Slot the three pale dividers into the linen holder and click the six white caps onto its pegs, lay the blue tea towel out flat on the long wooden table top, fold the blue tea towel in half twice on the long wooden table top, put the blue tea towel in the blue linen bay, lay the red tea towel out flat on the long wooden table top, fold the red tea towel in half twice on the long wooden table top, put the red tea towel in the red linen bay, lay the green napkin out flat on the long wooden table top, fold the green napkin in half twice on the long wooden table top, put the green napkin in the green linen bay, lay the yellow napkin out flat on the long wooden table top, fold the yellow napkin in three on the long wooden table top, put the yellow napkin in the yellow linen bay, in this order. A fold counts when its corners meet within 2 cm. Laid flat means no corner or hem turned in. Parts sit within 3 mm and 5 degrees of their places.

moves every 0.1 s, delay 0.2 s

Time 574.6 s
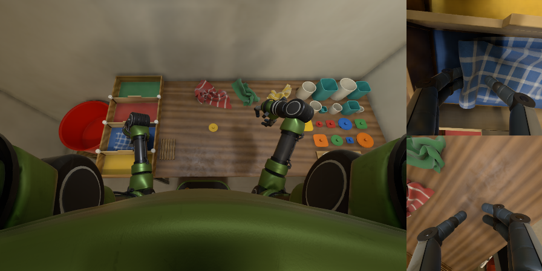C569 R572681339500599514570510429026t500478646i512521647m488521647e554654242 L412718325500600500400500499034t500527645i512475647m488475646e445654241 E500569

L506498500500500494500
L508496500500500492500
L508494500500500491500
L508490499500500491500
L506486499500500493500
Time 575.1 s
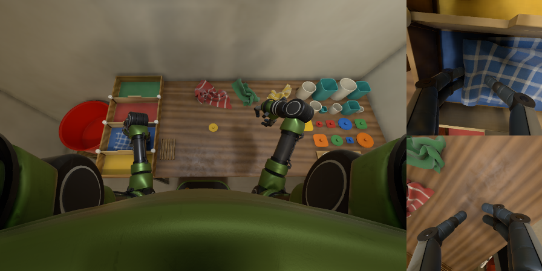C569 R572681339500599514570510429026t500478646i512521647m488521647e554654242 L414717325506600500400506499034t500527645i512475647m488475646e445654241 E500569

L504481499
L501477500501501498500
L499475501501502500500
L496473503501504502500
L493470505500507504500
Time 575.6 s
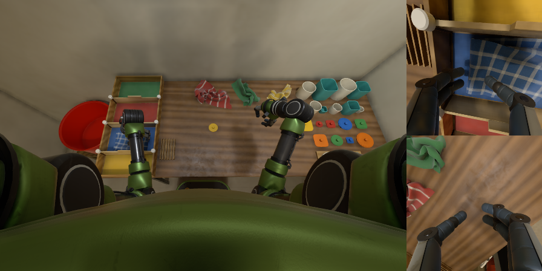C569 R572681339500599514570510429026t500478646i512521647m488521647e554654242 L416711325513599500401513500034t500527645i512475647m488475646e445654241 E500569

L490469506500509505500
L489470506501511505500
L489474505501510505500
L491479504501509504500
L494485503501506503500
